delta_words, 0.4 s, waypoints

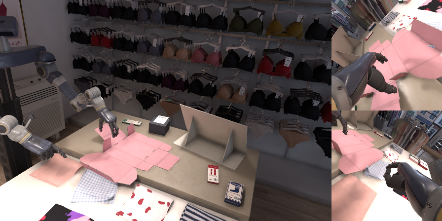R -489 692 906, 19 96 20, 96 -14 -23, 0, tips 33 78 95, 29 110 122, 6 40 64, -9 37 59, -22 38 55. L -289 700 1182, 0 100 1, -87 0 50, 89, tips 16 4 124, 24 -98 125, 6 -101 125, -10 -40 66, -22 -39 60. Base. Camera 820, 3 41 91, 100 -7 0

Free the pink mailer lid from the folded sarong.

R tipaway 0t500500500i500500500m500500500r500500500l500500500 L left 4 down 31 near 1 tipnear 1 close 38t500479500i500520500m500520500r500500500l501501499 B500500500
